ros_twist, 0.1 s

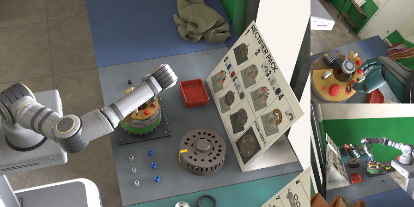R 488 4 119, 0 0 -100, -13 99 0, 41, tips 13 17 105, 20 71 106, 5 71 105. Base. Camera 315 -1001 1279, 12 64 -76, 98 -21 -2

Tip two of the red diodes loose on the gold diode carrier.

twist: {linear: {x: 0.000, y: 0.000, z: 0.000}, angular: {x: 0.00, y: 0.00, z: 0.00}}
gripper: {position: 0.055}
thumb: {thumb_x: 0.000, thumb_y: -0.020, thumb_z: -0.003}
index: {index_x: 0.000, index_y: 0.000, index_z: 0.000}
middle: {middle_x: 0.000, middle_y: 0.000, middle_z: 0.000}
cmd_vel: {linear: {x: 0.000, y: 0.000}, angular: {z: 0.00}}
